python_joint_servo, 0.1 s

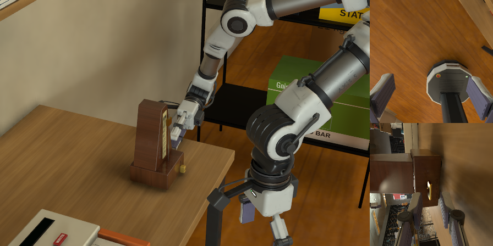R joints 70 37 58 99 -86 -77, 548 -441 798, 69 69 -23, -11 -21 -97, 26. L joints 121 0 68 0 -52 0, 680 247 1049, 0 0 -100, 0 -100 0, 96. Torso joints 759. Camera 1130 904 1766, -35 -77 -53, -92 40 2
right.servo_j([1.213, 0.649, 1.014, 1.721, -1.509, -1.345])
right.gripper.move(0.026)
left.servo_j([2.105, 0.001, 1.190, 0.001, -0.911, -0.002])
left.gripper.move(0.096)
torso.move(0.759)

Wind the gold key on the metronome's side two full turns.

right.servo_j([1.210, 0.643, 1.016, 1.731, -1.513, -1.348])
